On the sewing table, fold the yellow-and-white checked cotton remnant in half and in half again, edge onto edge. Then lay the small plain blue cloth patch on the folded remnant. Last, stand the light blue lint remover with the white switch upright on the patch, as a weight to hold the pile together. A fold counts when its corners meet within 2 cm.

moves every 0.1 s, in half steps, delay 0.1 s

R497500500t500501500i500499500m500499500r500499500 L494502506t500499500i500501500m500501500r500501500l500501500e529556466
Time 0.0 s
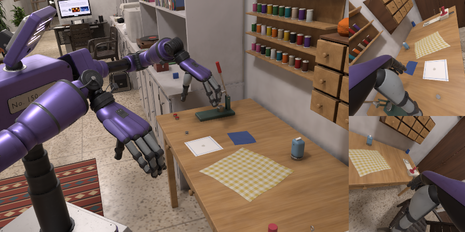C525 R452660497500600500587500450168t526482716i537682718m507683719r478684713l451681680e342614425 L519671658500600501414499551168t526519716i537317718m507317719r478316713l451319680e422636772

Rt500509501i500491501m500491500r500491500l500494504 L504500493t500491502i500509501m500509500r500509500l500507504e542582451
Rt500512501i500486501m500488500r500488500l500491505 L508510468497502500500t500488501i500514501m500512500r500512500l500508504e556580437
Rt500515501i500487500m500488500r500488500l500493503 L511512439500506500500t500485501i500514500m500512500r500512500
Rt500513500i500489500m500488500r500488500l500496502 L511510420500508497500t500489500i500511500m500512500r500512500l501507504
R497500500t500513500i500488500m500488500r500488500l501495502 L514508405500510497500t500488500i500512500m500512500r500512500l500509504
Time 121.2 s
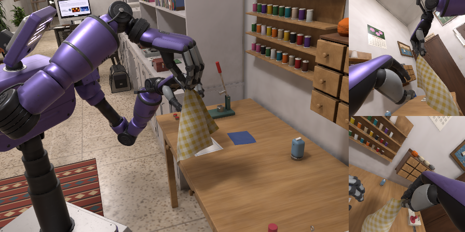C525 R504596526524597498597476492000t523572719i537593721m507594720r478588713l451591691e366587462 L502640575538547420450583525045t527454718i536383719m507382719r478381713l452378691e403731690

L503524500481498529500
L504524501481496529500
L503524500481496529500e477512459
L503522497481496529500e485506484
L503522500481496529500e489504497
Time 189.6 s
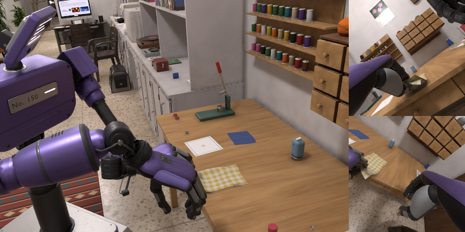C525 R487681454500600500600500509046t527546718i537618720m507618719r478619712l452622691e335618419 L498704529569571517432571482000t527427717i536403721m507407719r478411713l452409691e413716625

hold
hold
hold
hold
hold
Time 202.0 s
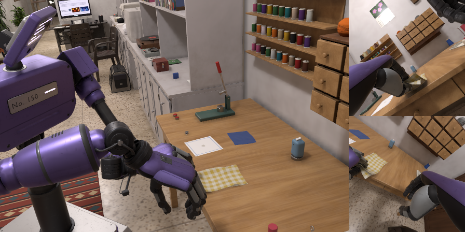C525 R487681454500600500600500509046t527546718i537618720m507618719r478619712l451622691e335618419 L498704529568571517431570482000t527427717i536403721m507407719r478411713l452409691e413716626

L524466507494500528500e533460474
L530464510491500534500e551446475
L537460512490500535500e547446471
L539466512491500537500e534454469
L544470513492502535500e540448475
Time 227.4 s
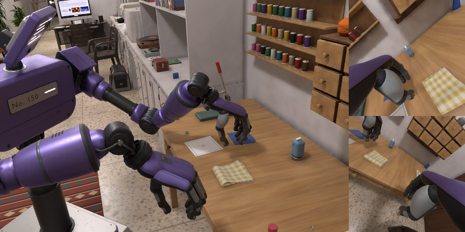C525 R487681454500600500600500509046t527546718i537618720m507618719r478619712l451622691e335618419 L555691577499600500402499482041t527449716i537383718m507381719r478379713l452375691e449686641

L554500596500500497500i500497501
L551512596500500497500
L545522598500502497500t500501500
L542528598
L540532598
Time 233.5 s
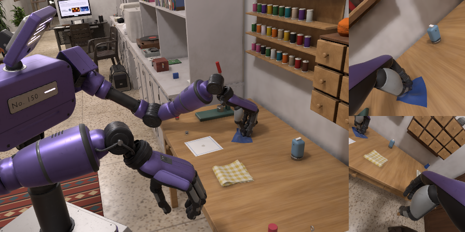C525 R487681454500600500600500509046t527546718i537618720m507618719r478619712l451622691e335618419 L581711628502600500401502486000t525426717i537410720m507414719r478412713l451408691e448694676

L494506500
L493506498
L493506498
L493506498
hold
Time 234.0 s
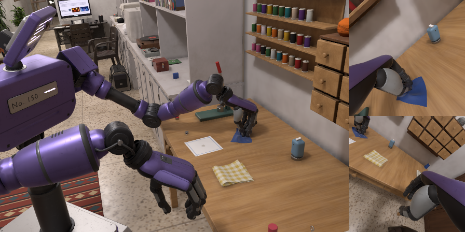C525 R487681454500600500600500509046t527546718i537618720m507618719r478619712l451622691e335618419 L580711628502600500401502486000t525426717i537410720m507414719r478412713l451408691e448694676

L494506500
L494506500
hold
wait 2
L494492500
L494476500
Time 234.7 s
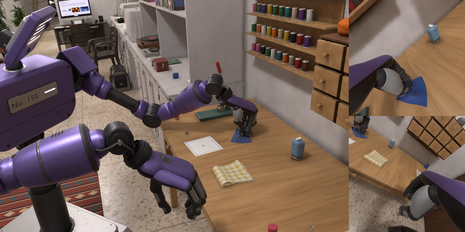C525 R487681454500600500600500509046t527546718i537618720m507618719r478619712l451622691e335618419 L579711628502600500401502486000t525426717i537410720m507414719r478412713l451408691e448695676

L494458497m501505497
L493446493
L492444486
L488448481
L485450476t501502501i500499499m500494501r500496500l500496500
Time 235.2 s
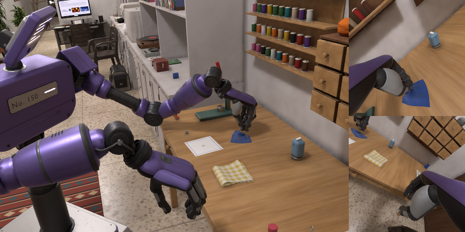C525 R487681454500600500600500509046t527546718i537618720m507618719r478619712l451622691e335618419 L578699626502600500401502486000t525426717i537410720m507415718r478412713l451408691e450691674

L483454474
L485458476
L486466480t501494498i499505498m500500499
L489476486
L492482489t501496499i499504499m500501500
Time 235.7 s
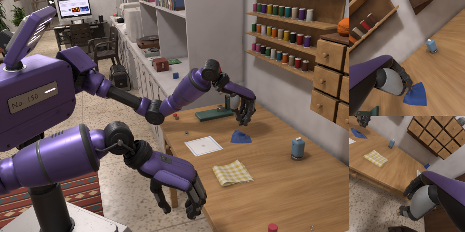C525 R487681454500600500600500509046t527546718i537618720m507618719r478619712l451622691e335618419 L574688620502600500401502485000t525426718i537408720m507409719r478408713l452404691e453686669

Lt501499499i500503499
L497496497m500500501
L497500500t501499500i500502499
Lt501497499i499502499m500500499
Lm500500499
Lt502497499
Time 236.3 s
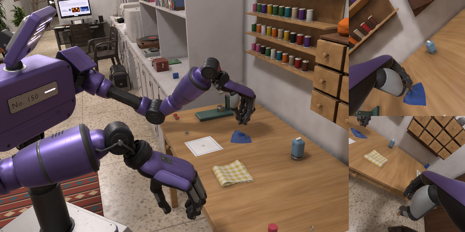C525 R487681454500600500600500509046t527546718i537618720m507618719r478619712l451622691e335618419 L574687619502600500401502486000t525427717i537408720m507409719r478408713l451404691e454685668

Lt501497499
L500502506500502500500t501500500i501500500m500498500r500498500l500498500
L504504518t501511501i501491501m500488501r500488501l499489501
L509508533500504500500t501521501i500480501m500480501r500484500l500485500
L514512543499506501500t501525500i500477500m500485499r500478500l501484500e505492523
L515514547499508501500t500516500i499486499m500485500r500484499l501489499
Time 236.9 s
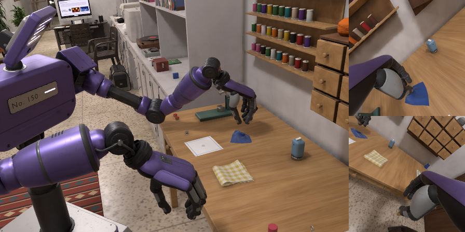C525 R487681454500600500600500509046t527546718i537618720m507618719r478619712l452622691e335618419 L575688623501600501401502488022t526442718i537394720m507394719r478394713l451392692e454685670

L515514550499508501500i500493499l500489500
L513512548499508499500t500502500r500497500
L513510548499506499500m500498500
L513512545499506499500
L514512540499504499500
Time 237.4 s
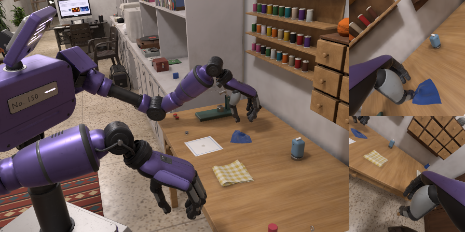C525 R487681454500600500600500509046t527546718i537618720m507618719r478619712l451622691e335618419 L580691636500600500400500496045t526453718i537383719m507383719r478381713l452378691e454685680

L508510531500504497500
L505504523
L501502516501500499500
hold
L497500500
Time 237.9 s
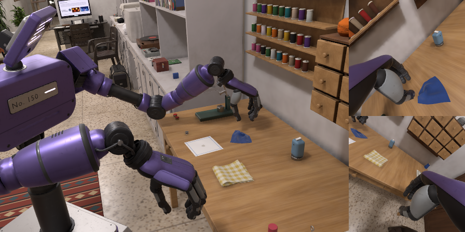C525 R487681454500600500600500509046t527546718i537618720m507618719r478619712l451622691e335618419 L582693643500600500400500500045t526454718i537383719m507382719r478381713l452378691e454685685

hold
hold
hold
L496500496500510500500t500499500r500502500l500501500
L492502491500520500500t500495500i500501500m500501500
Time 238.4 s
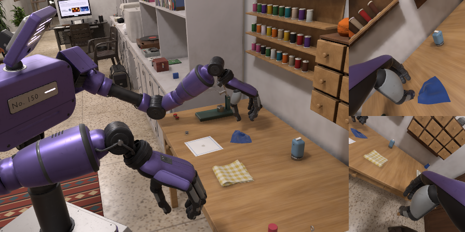C525 R487681454500600500600500509046t527546718i537618720m507618719r478619712l452622691e335618419 L582693642500600500400500500045t526454718i537383719m507382719r478381713l452378691e454685685

L489504489499528499500t500499500i500499500
L487504487499534499500i500501500
L487502487499536499500m500501500
L487502487499536499500
L487504487497536500500
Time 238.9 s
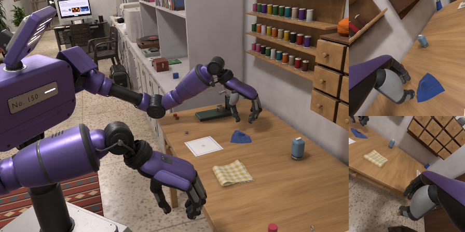C525 R487681454500600500600500509046t527546718i537618720m507618719r478619712l451622691e335618419 L580694639501600501404501530043t526452718i537384719m507384719r478383713l452379691e453685689

L487506487497536500500
L487506487497536500500
L486504486497534500500
L486502486497534500500
L486502486497536500500
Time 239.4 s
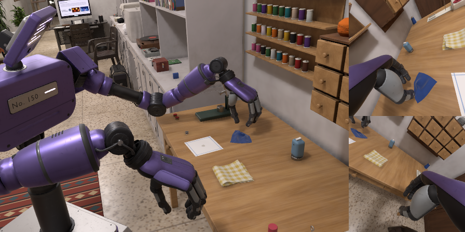C525 R487681454500600500600500509046t527546718i537618720m507618719r478619712l451622691e335618419 L577696635502600501420501560042t526452718i537384719m507384719r478383713l452379691e454683692

L489504486497536500500
L489504486497534500500
L486504486499534499500
L486504486499534499500
L489502486497534500500
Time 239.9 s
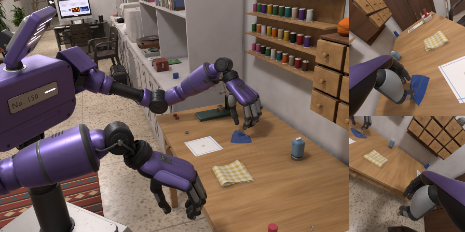C525 R487681454500600500600500509046t527546718i537618720m507618719r478619712l451622691e335618419 L575697631503600501446501584042t526452718i537384719m507384719r478383713l452379691e456679692

L489504486497536500500
L488504484499536499500
L485504484500534500500
L486502486500534500500
L486502486500534500500
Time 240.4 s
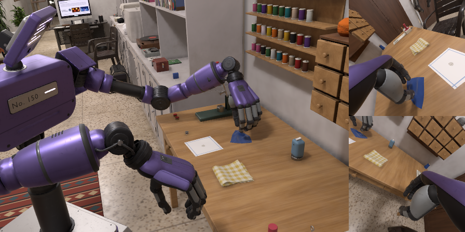C525 R487681454500600500600500509046t527546718i537618720m507618719r478619712l451622691e335618419 L572698627503600499478501598042t526452718i537384719m507384719r478383713l452379691e460671688

L486504486499534499500
L486504486499534499500
L487510487500530500500
L489518489500524500500
L492528494501514501500
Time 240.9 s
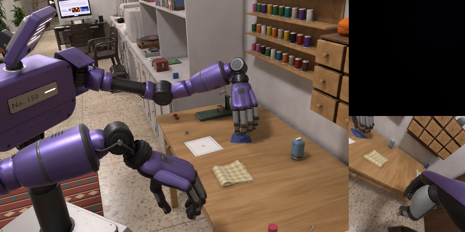C525 R487681454500600500600500509046t527546718i537618720m507618719r478619712l452622691e335618419 L569701623503600498510502599042t526452718i537384719m507384719r478383713l452379691e465661682

L494532497
L496522499
hold
hold
hold
